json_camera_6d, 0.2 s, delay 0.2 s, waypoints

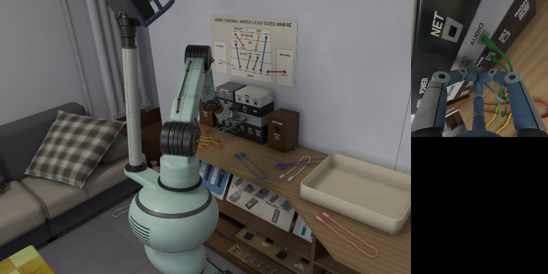R 151 -98 1920, 54 31 78, -41 91 -8, 3, tips 0 -14 137, 7 3 136, -7 2 136. Base. Camera 923, -7 -89 -45
{"arm": {"position": [0.151, -0.098, 1.920], "rotation": [0.733, 0.276, -0.622, -0.410, 0.909, -0.079], "gripper": 0.003, "thumb": [0.000, -0.014, 0.137], "index": [0.007, 0.003, 0.136], "middle": [-0.007, 0.002, 0.136]}, "base": [0.000, 0.000, 0.000]}

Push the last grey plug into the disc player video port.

{"arm": {"position": [0.155, -0.101, 1.925], "rotation": [0.733, 0.276, -0.622, -0.410, 0.909, -0.080], "gripper": 0.000, "thumb": [0.000, -0.009, 0.134], "index": [-0.004, 0.000, 0.129], "middle": [0.003, -0.001, 0.129]}, "base": [0.000, 0.000, 0.000]}
